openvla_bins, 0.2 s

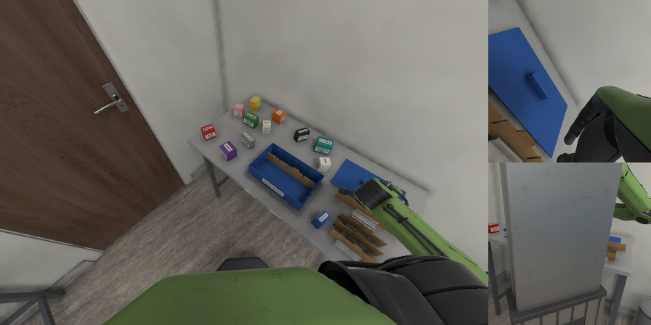R 485 156 620, 41 73 55, 69 -64 34, 5, tips 14 32 124, 16 61 125, 6 43 74, -10 40 66. Base. Head -3 56. Camera 711, 0 -56 -83

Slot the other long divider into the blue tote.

127 135 139 128 128 128 15 128 128 128 128 128 128 128 128 128 128 128 128 128 128 128 128 128
